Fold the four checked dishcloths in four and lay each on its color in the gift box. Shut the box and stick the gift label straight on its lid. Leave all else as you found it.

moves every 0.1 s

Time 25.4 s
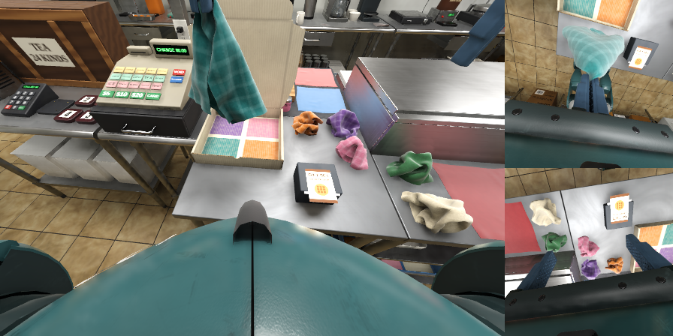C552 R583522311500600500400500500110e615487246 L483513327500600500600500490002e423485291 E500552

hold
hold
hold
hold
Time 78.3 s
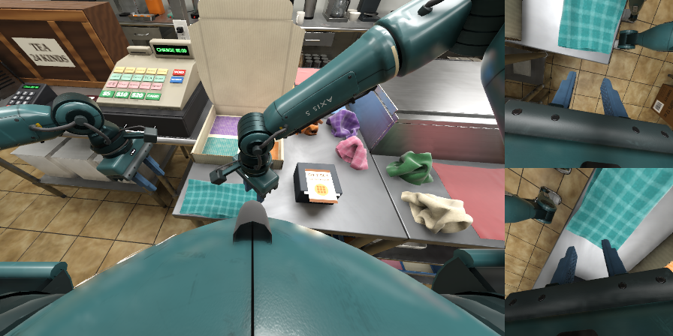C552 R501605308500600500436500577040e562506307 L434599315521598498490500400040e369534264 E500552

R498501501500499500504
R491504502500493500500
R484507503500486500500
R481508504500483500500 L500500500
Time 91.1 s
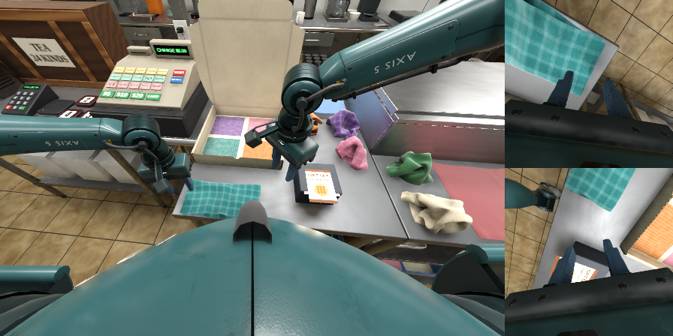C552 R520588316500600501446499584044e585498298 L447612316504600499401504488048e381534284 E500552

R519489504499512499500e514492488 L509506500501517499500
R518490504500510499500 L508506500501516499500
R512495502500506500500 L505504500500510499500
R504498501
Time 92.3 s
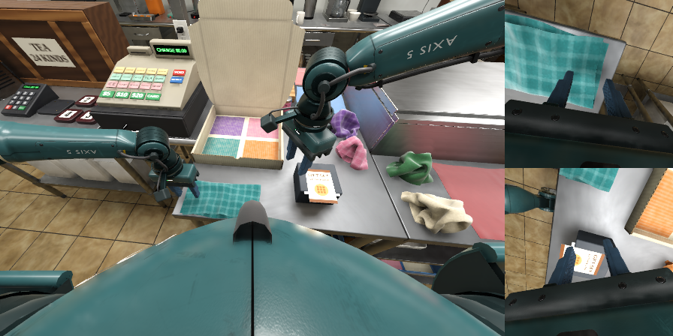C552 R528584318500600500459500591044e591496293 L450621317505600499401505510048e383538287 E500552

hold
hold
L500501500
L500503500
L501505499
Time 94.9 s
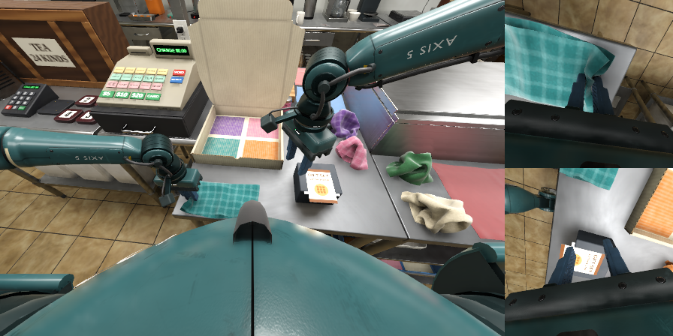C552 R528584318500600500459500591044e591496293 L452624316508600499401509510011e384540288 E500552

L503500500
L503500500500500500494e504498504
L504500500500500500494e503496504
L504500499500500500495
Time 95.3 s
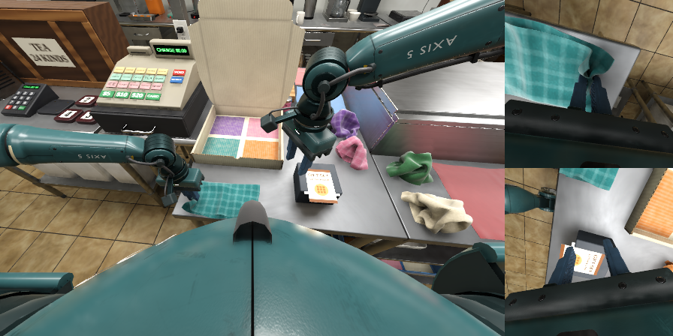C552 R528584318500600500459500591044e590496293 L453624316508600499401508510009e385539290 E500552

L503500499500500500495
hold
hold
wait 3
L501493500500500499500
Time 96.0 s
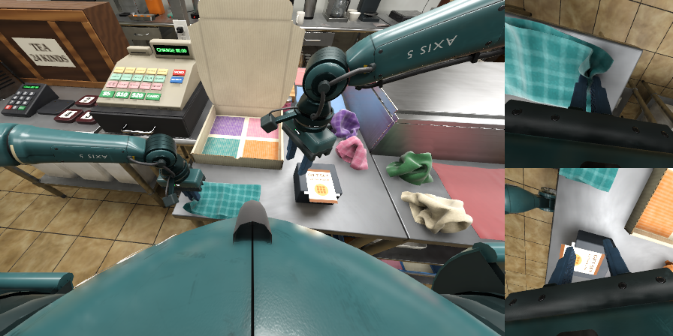C552 R528584318500600500459500591044e591496293 L454624316508600499401509510008e385539290 E500552

L502487500500500498500
L502485500500500498500
L502485501499500498500
L503485501499500497500
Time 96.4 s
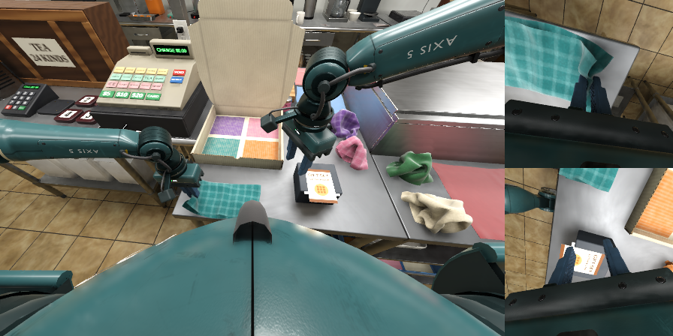C552 R528584318500600500459500591044e591496293 L455618316511599498401512510008e384537288 E500552

L504485500
L505486500500500499500
L507487500
L508487500
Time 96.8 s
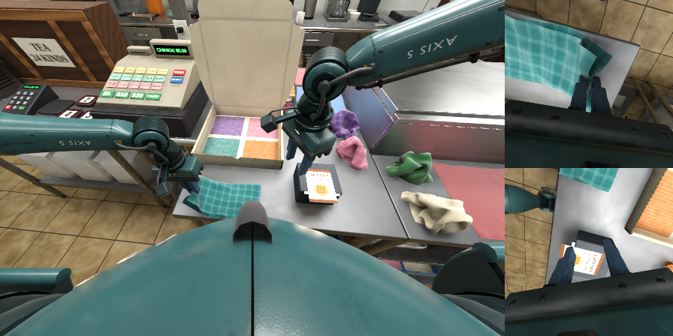C552 R528584318500600500459500591044e591496293 L457612316514599498401514510008e384535288 E500552

L508487499
L508487499
L509487499
L509487499
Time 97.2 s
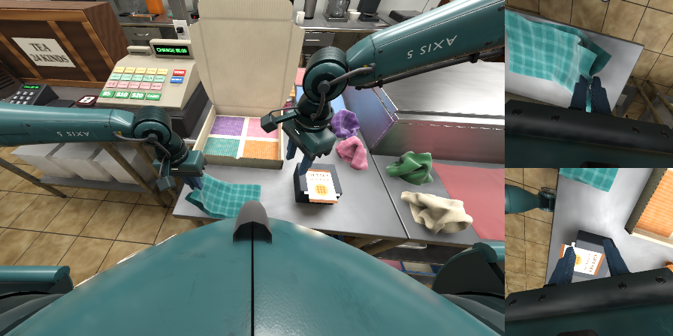C552 R528584318500600500459500591044e591496293 L461606315514599498401514510008e385532290 E500552

L509488499
L511488499500500501500
L513488499500500502500
L513488499500500502500
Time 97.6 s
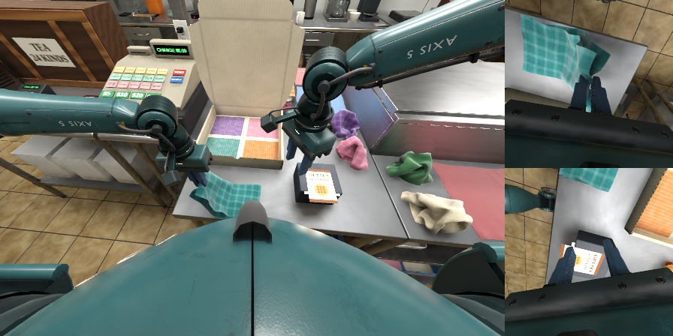C552 R528584318500600500459500591044e591496293 L466600315512599498401512510008e389530293 E500552

L513489500500500502500e512488510
L512489499500499502500e514489510
L512489499501500502500
L508493499
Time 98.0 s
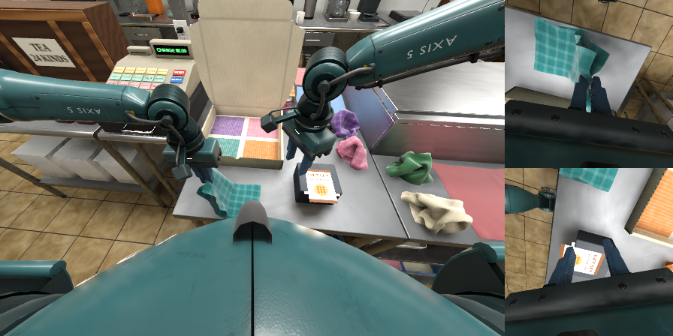C552 R528584318500600500459500591044e590496293 L471596314509600499401509510008e394526297 E500552

hold
hold
hold
hold
hold
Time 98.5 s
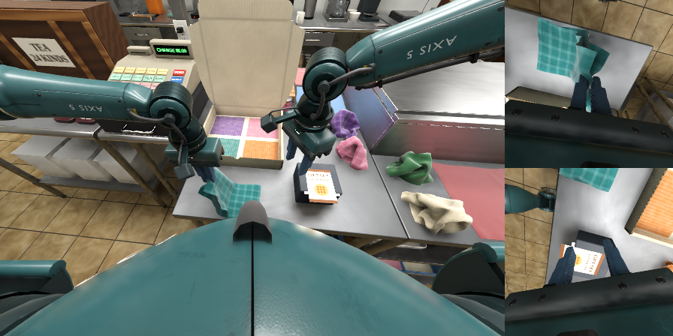C552 R527584318500600500459500591044e590496293 L472595314509600499401509510008e395525298 E500552

hold
R510498501 L505502500500499504500
R519495503 L510503499501499507500
R524494504e522507489 L513504499501500508500
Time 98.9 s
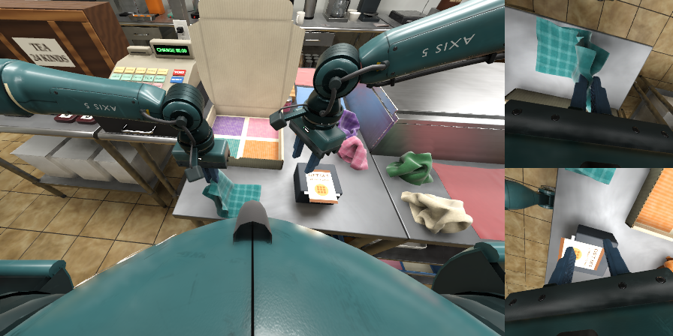C552 R533583319500600500459500591044e594497291 L474596314502600500400502509008e399524301 E500552

R524494504e525512490 L512504499501500507500
R524494503e524512489 L511504499500500507500
R524494503e523512488 L512504498501500507500
R524494503e522514488 L512505498501500507500
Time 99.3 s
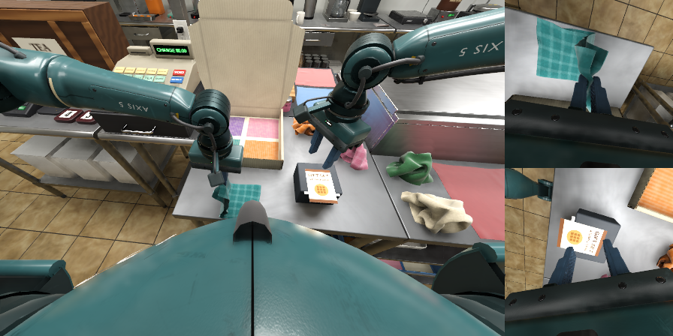C552 R542580320500600500459500591044e605502286 L479598314493600501401493510008e410523307 E500552

R523494504 L512505499501500507500
R521495505 L510507499500500507500
R520496506 L509508498500500507500
R520497506 L509509499501500507500
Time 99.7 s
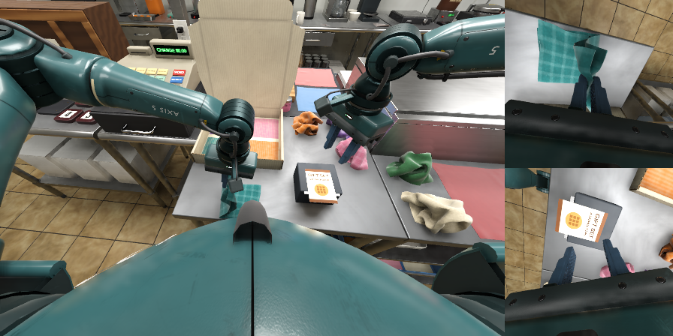C552 R553578322500600500459500591044e612506281 L484601313481598502402481509008e422523311 E500552

R521496507 L511510499501500507500
R521496507 L511510498501500507500
R521496507e512513492 L510509498501500507500
R521497507 L510509499501500506500
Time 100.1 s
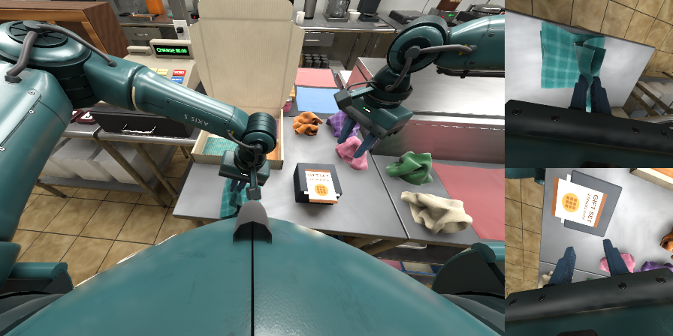C552 R561576325500600500459500591044e617509276 L488605312471596503405471509008e433525313 E500552

R520499506 L510510499501500506500
R518499506 L509511499501500507500
R516500506 L508512500500500507500
R516501506 L508513500500500507500
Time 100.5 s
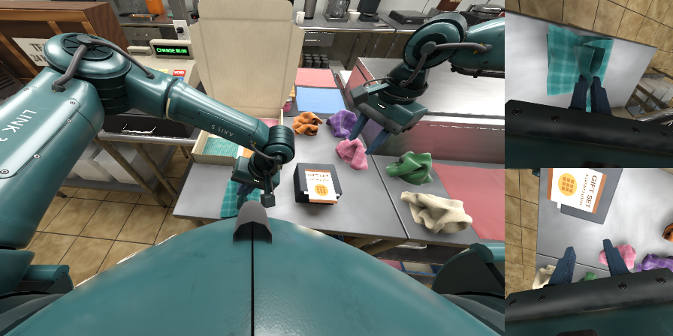C552 R569576328500600500459500591044e620513273 L492611312461592503409460509008e444528314 E500552

R517500507 L508513499501500507500
R517500506 L508513499501500506500
R515501505 L508513500501500506500
R508501503 L506511500501500505500
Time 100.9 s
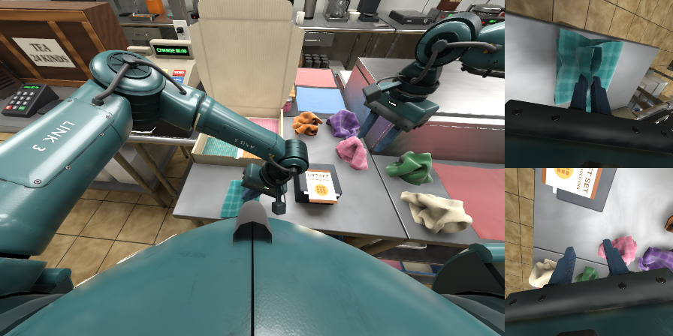C552 R576576330500600500459500591044e622515271 L495616312453588504412452508008e454533314 E500552

L505509499501500504500
L504508499500500503500
L503507499500500503500
hold
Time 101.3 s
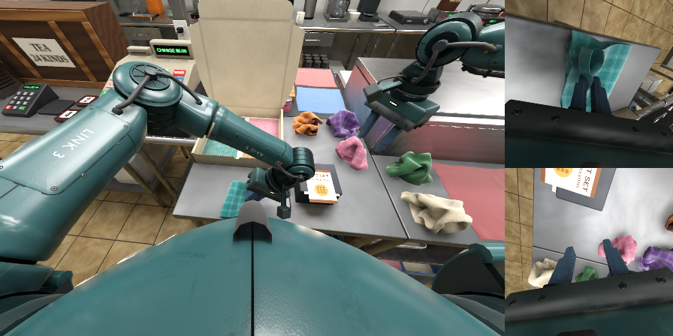C552 R576576330500600500459500591044e623515271 L497619311447585505415447508008e460536313 E500552

hold
L500500500
hold
L500500500500500500515
L500500500500500500510
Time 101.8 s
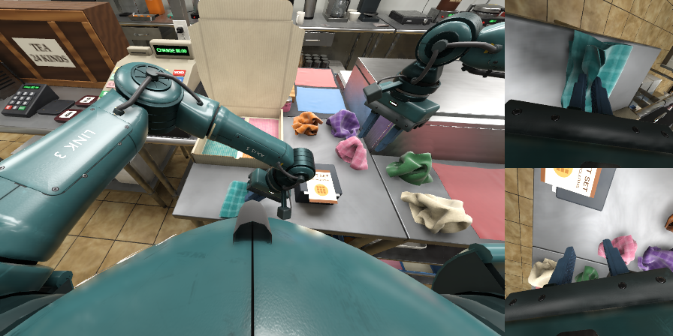C552 R576576330500600500459500591044e623515271 L497620311447585505415447508014e460537313 E500552

hold
hold
hold
hold
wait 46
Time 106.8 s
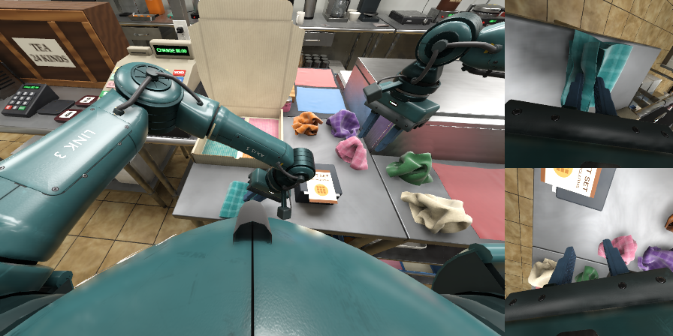C552 R576576330500600500459500591044e623515271 L497620311447585505415447508018e460537313 E500552

L504501500
L507501499
R501500500 L508501499
L508501499
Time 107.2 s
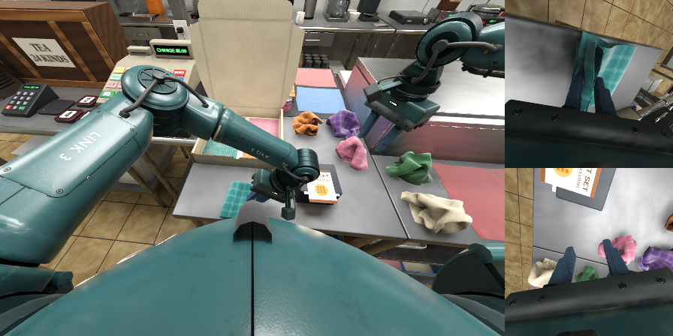C552 R576576330500600500459500591044e623515271 L500620311447585505415447508018e462537312 E500552

L508502499
L508502499
L509501500
L510501499
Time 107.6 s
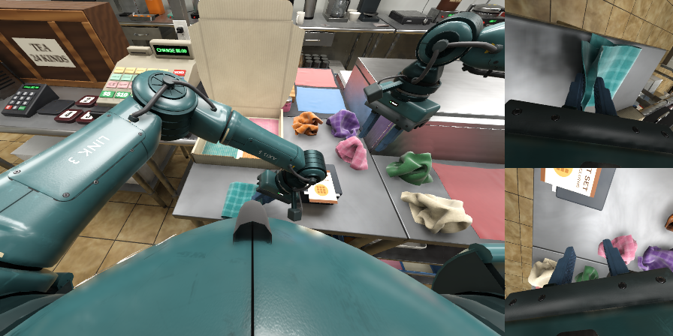C552 R577576330500600500459500591044e623515271 L504621311447585505415447508018e465539311 E500552

L511500499
L511500499
L511500499
L510499499
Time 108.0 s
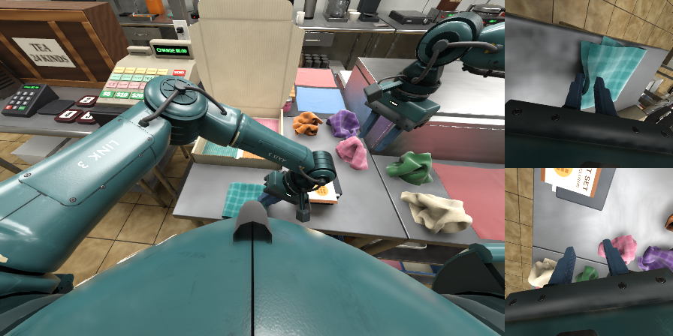C552 R577576330500600500459500591044e623515271 L509621310447585505415447508018e470540310 E500552

L508493500500500497500
L506487500500500493500
L505482500499500492500
L503482500499500492518
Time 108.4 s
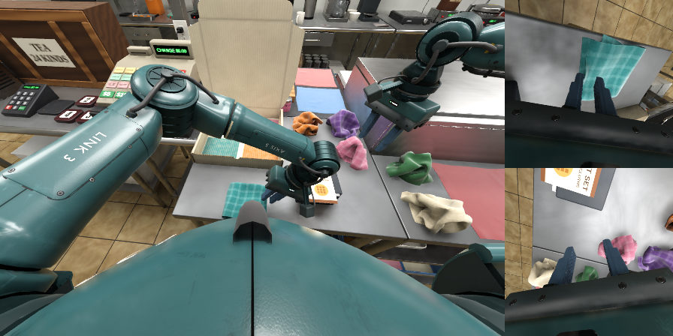C552 R577576330500600500459500591044e623515271 L511616310454589505412454508018e467537311 E500552

L494485501499500492500
L485488501499500491500
L480488502499500490500
L480487503499500490500
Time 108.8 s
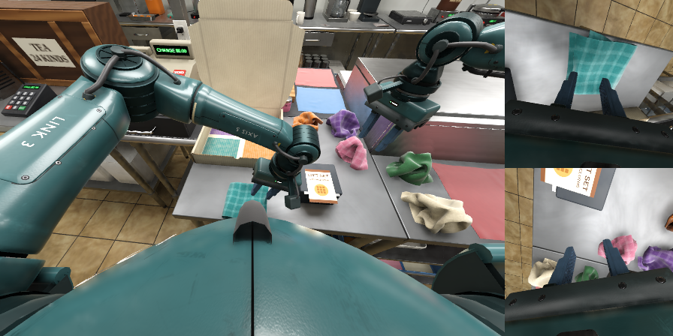C552 R577576330500600500459500591044e623515271 L505609311469595503405469509036e454531314 E500552

L480486503499500491500
L480487502498500491500
L480487502498500490500e459490497
L482489502499500491500
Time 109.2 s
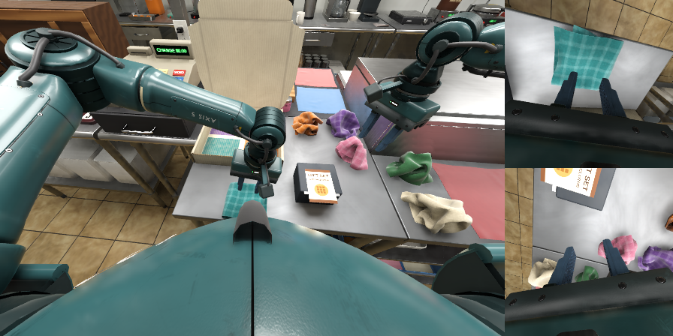C552 R577576330500600500459500591044e623515271 L496603312483599501402483510036e435527314 E500552

L489493501500500495500
hold
L500500500
hold
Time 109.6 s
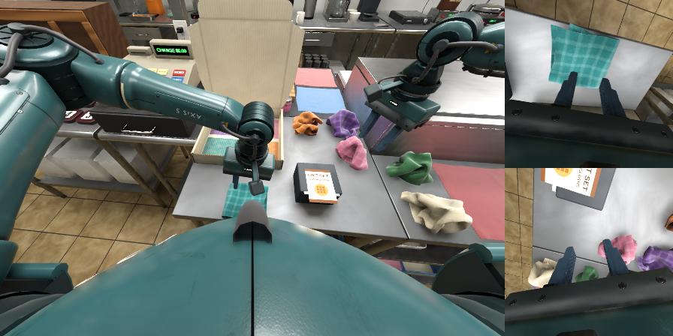C552 R577576330500600500459500591044e622515271 L494602312486599502401486510036e430526313 E500552

L498502500499500500526
L494508501499500497500
L488514502499500494500
L485516503500500493500
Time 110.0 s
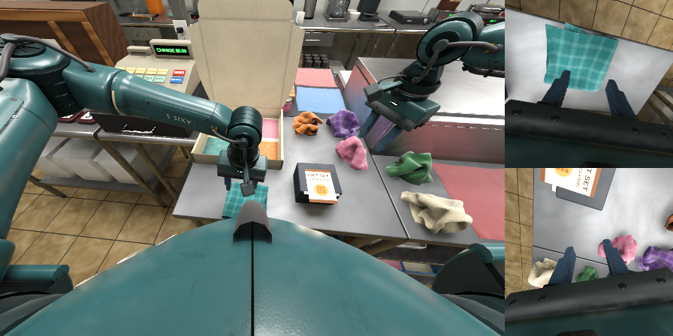C552 R577576330500600500459500591044e623515271 L491606313492600500401492510061e425528312 E500552

L484516503500500493500
R500500500 L485515502499500493500
L485515502499500493500
L485516502499500494500
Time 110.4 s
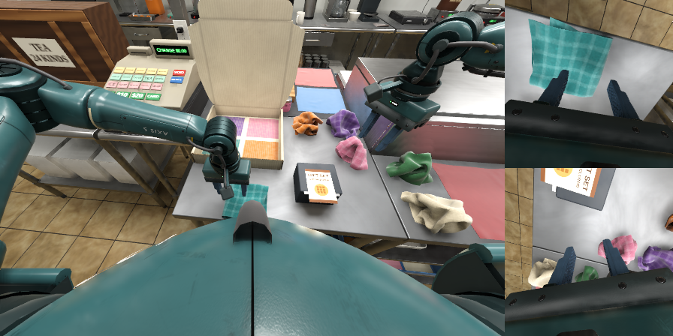C552 R576576330500600500459500591044e623515271 L484613314502600499401502510062e413533309 E500552

L486516501499500494500
L491513501500500496500
L497510501
L500509500
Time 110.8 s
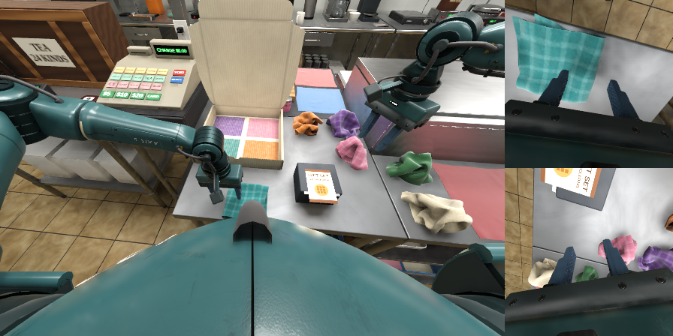C552 R576576330500600500459500591044e623515271 L481618314507600499401507510062e407537306 E500552

L500508500
L500505500
L500502500
hold
hold
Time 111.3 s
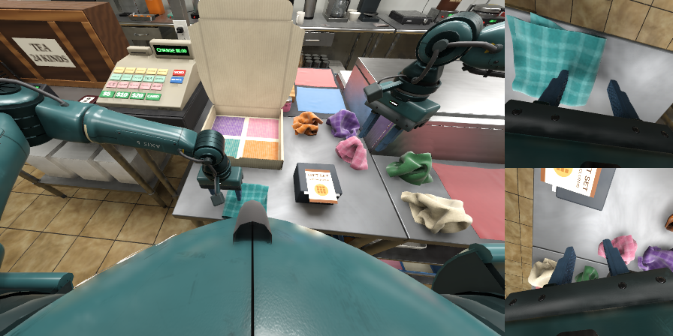C552 R576576330500600500459500591044e623515271 L481620314507600499401507510062e407538306 E500552

L500502500
L501504500
L501505499
L500506500
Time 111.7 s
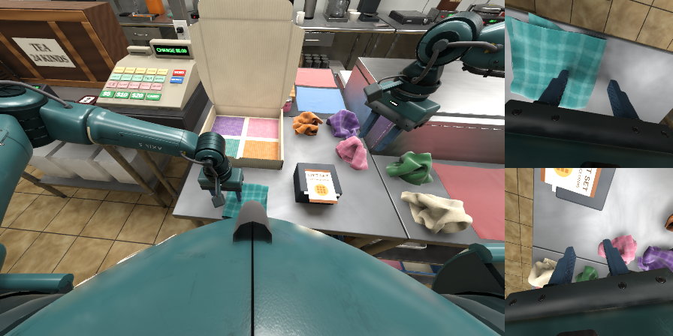C552 R576576330500600500459500591044e623515271 L481621314507600499401507510062e408539307 E500552

L500506500
L500505500
L500503500
hold
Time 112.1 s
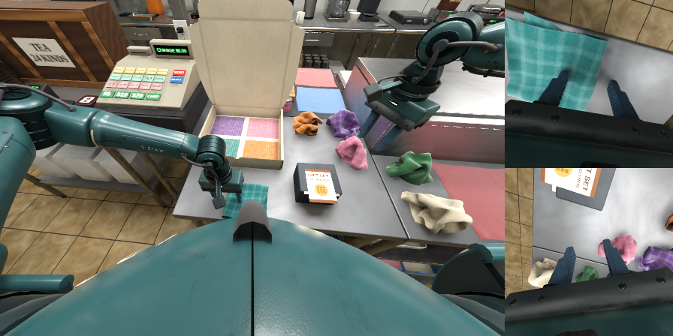C552 R576576330500600500459500591044e623515271 L481623314507600499401507510062e408541307 E500552

hold
L499500500500500500496
L498500500500500499492
L497500500
L498500500500500500496
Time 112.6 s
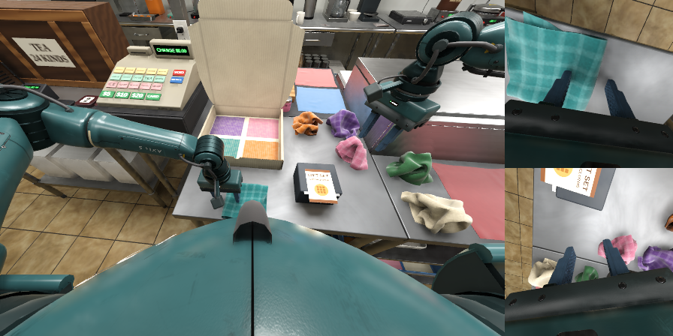C552 R576576330500600500459500591044e623515271 L481623314508600499401508510054e407541306 E500552

L499500500500500500500
L498500501500500499496
hold
L498500500500500500496
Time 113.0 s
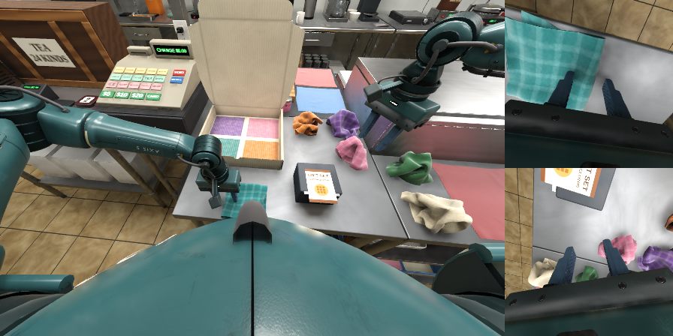C552 R576576330500600500459500591044e623515271 L480623314508600499401508510046e406541306 E500552

L498500500500500500500
L497500501500500499497
hold
L499500500
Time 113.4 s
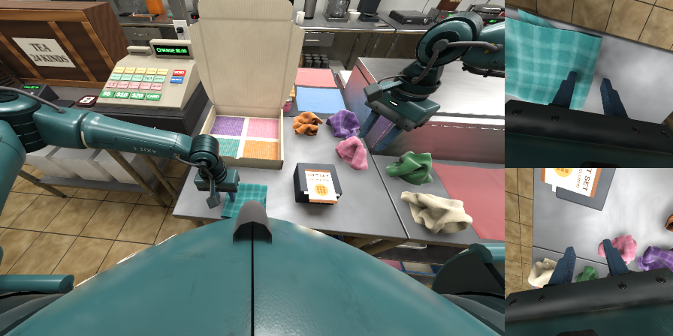C552 R576576330500600500459500591044e623515271 L479623315509600499401509510039e404541305 E500552

L499500499
hold
hold
hold
L501497501500500501507
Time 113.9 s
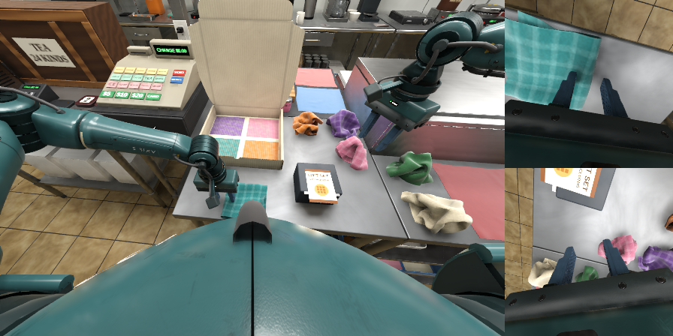C552 R576576330500600500459500591044e623515271 L479623314509600499401509510039e404541305 E500552

L502494500
L502493500500500501500
L502494499500500502516
L504496499500500503500
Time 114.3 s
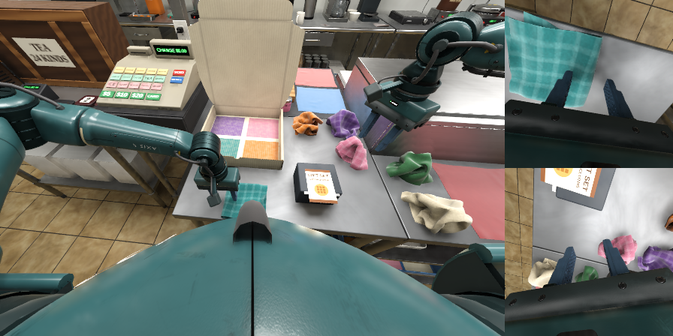C552 R576576330500600500459500591044e623515271 L479621314507600499401507510055e406539306 E500552

L506498499500500504500
L504502500
L502504500
L500506500
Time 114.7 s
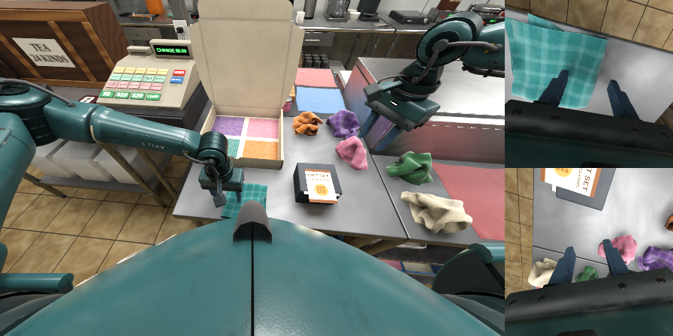C552 R576576330500600500459500591044e623515271 L481621314503600499401503510062e409539307 E500552

L500506500
L500506500
L500505500
L500504500
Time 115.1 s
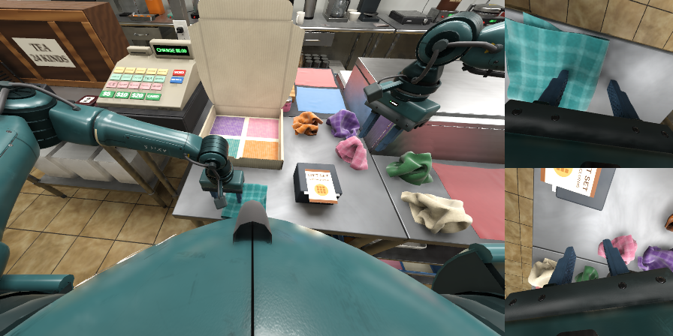C552 R576576330500600500459500591044e623515271 L481624314503600499401504510062e409541307 E500552

hold
hold
L499500500500500500496
L498500500500500500492
L498501501
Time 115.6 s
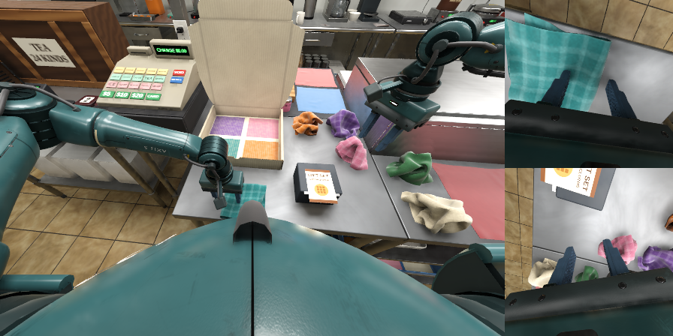C552 R576576330500600500459500591044e623515271 L481624314504600499401504510057e409541307 E500552

L498501501500500500496
L497501500
L497501500500500499496
L497501500e498497499
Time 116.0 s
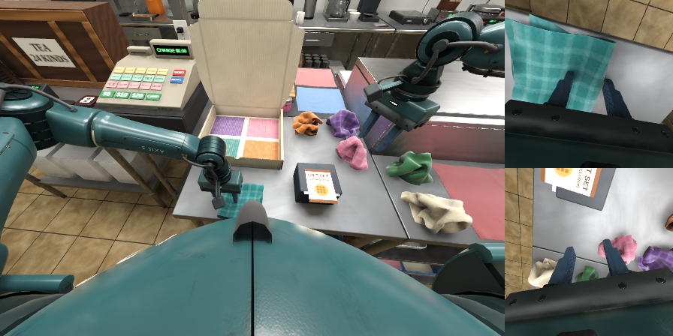C552 R576576330500600500459500591044e623515271 L480624314505600499401505510046e408541307 E500552

L498501500500500500496
L498500500
L498500500500500500497
L497501501
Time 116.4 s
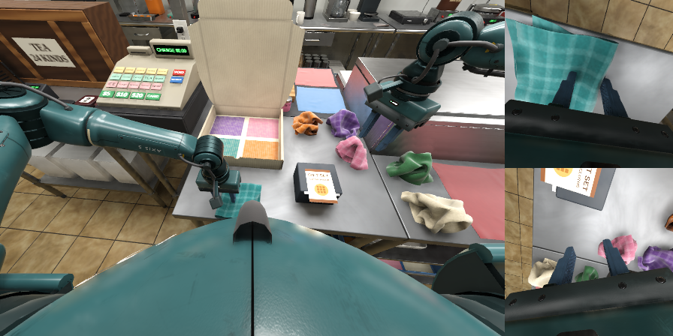C552 R576576330500600500459500591044e623515271 L479624314505600499401505510039e407540306 E500552

L498501501500500500497
hold
hold
L500496500500500500505
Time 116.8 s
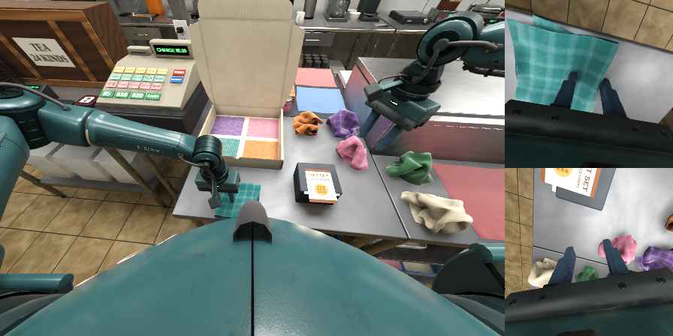C552 R576576330500600500459500591044e623515271 L479624314505600499401505510037e406540306 E500552

L500491500500500501500
L501488500
L501487500500500501500
L499487500
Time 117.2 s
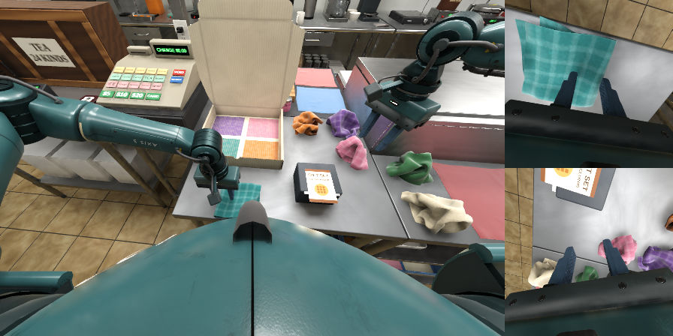C552 R576576330500600500459500591044e623515271 L479618314504600499401504510036e406537306 E500552

L501488500500500501503
L511493499500500502500
L521497498500500503500
L525499498500500503500
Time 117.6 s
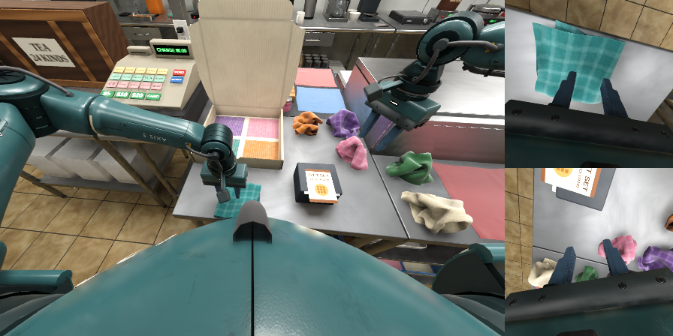C552 R576576330500600500459500591044e623515271 L484616314501600499401501510039e411535308 E500552

L524499498501500503500
L523499498501500502500
L523499498500500502500
L523500498500500503500
